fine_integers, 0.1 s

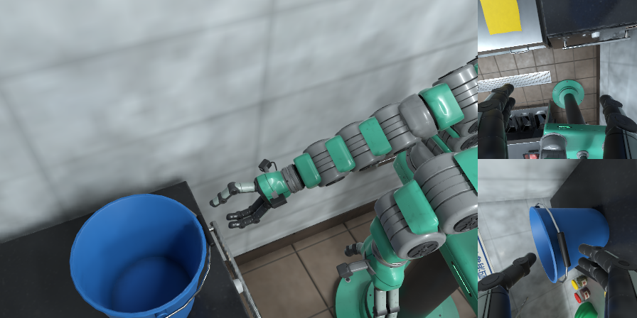R 770 -29 1113, 90 4 -44, -44 10 -89, 64, tips 0 -41 146, 12 40 146, -12 40 146. L 559 214 1161, 0 0 -100, 0 -100 0, 126, tips 0 75 145, 12 -74 147, -12 -74 147. Camera 890 464 1949, -17 -59 -79, -97 23 4
77042,-2918,111336,-14575,15660,-8685,6429,0,-4129,14557,1152,4012,14640,-1151,4008,14640,55934,21390,116123,-31414,-1,4,12610,0,7515,14544,1152,-7409,14653,-1152,-7409,14653

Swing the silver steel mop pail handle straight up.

78215,-2643,110835,-14584,15662,-8682,6401,0,-4132,14621,1152,3993,14639,-1152,3994,14639,55934,21397,116130,-31415,-1,1,12610,0,7516,14544,1151,-7410,14652,-1152,-7410,14652
